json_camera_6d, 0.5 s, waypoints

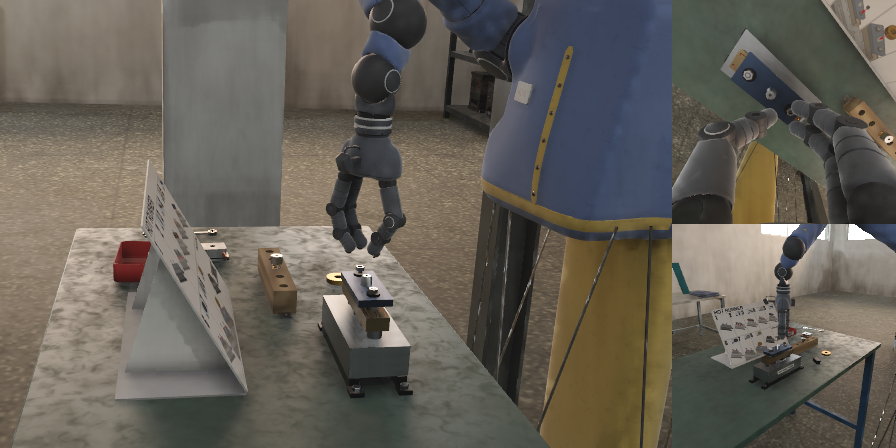R 47 27 1346, -6 96 28, -77 -22 60, 16, tips 0 -20 177, 15 19 178, -15 18 178. Base. Camera 604, 5 -96 -29
{"arm": {"position": [0.047, 0.027, 1.346], "rotation": [-0.639, 0.181, -0.748, -0.767, -0.222, 0.602], "gripper": 0.016, "thumb": [0.000, -0.020, 0.177], "index": [0.015, 0.019, 0.178], "middle": [-0.015, 0.018, 0.178]}, "base": [0.000, 0.000, 0.000]}

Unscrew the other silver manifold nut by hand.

{"arm": {"position": [0.051, 0.031, 1.333], "rotation": [-0.988, -0.094, 0.126, 0.148, -0.272, 0.951], "gripper": 0.017, "thumb": [0.000, -0.020, 0.177], "index": [0.015, 0.019, 0.178], "middle": [-0.015, 0.018, 0.178]}, "base": [0.000, 0.000, 0.000]}
